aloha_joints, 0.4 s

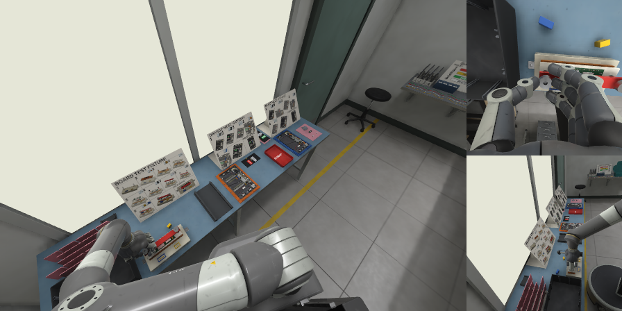R joints -95 76 -46 92 58 55 67, 328 502 112, 0 0 -100, 42 -91 0, 21, tips 0 -21 176, 30 15 176, 0 24 178, -30 15 176. Torso joints 998. Base. Camera 14 135 1063, 62 -19 -76, -29 -96 0
[-1.655, 1.327, -0.797, 1.598, 1.008, 0.957, 1.168, 0.14, 0.000, -0.021, 0.176, 0.030, 0.015, 0.176, 0.000, 0.024, 0.178, -0.030, 0.015, 0.176, 0.998, 0.000, 0.000, 0.000]

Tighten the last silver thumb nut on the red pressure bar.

[-1.734, 1.413, -0.922, 1.607, 1.112, 1.085, 1.897, 0.04, 0.000, -0.012, 0.172, 0.030, 0.015, 0.176, 0.000, 0.012, 0.175, -0.030, 0.015, 0.176, 0.998, 0.000, 0.000, 0.000]
